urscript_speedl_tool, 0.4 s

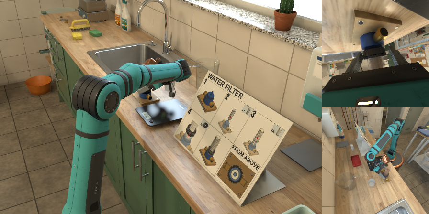R -76 713 1418, -73 57 38, -46 -1 -89, 76. Base. Camera 771, 0 50 87, 100 0 0

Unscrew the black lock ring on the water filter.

speedl(in_tool([-0.001, -0.003, 0.002, 0.15, 0.00, 0.11]), a=5)
rq_move(80)
set_base([0.000, 0.000, 0.000])
